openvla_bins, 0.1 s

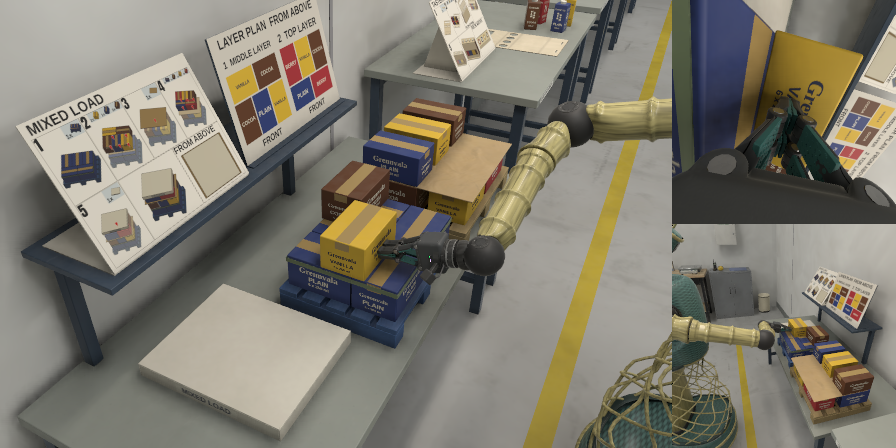R 122 59 1412, -85 -4 53, -24 -87 -44, 0. Base. Camera 1040, 0 -83 -56

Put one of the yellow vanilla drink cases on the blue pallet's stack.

120 126 132 128 128 128 0 128 128 128
